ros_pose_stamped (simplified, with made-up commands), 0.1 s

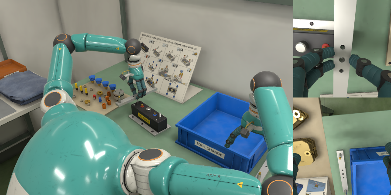R 367 -380 184, 0 0 -100, 0 100 0, 126, tips 0 -75 146, 12 74 147, -12 74 147. L 470 225 113, 0 -1 -100, 13 99 -1, 19, tips 0 18 145, 12 -18 146, -12 -18 146. Camera -286 -602 774, 60 61 -52, 69 -72 -4
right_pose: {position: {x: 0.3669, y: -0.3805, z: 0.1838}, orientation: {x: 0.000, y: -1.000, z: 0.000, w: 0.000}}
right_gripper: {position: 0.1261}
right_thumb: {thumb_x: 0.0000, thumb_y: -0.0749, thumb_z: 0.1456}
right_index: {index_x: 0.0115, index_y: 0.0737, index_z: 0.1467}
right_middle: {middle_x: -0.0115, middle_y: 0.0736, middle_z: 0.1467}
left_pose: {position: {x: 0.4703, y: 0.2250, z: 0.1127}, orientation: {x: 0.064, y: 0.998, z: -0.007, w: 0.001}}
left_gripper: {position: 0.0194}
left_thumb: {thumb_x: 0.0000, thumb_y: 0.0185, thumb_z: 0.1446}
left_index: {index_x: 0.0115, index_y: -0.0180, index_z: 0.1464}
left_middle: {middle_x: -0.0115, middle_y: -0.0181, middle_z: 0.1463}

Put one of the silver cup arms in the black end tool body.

right_pose: {position: {x: 0.3669, y: -0.3809, z: 0.1837}, orientation: {x: 0.000, y: -1.000, z: 0.000, w: 0.000}}
left_pose: {position: {x: 0.4704, y: 0.2257, z: 0.1078}, orientation: {x: 0.064, y: 0.998, z: -0.006, w: 0.001}}
left_gripper: {position: 0.0048}
left_thumb: {thumb_x: 0.0000, thumb_y: -0.0116, thumb_z: 0.1295}
left_index: {index_x: 0.0115, index_y: 0.0064, index_z: 0.1350}
left_middle: {middle_x: -0.0115, middle_y: 0.0070, middle_z: 0.1354}
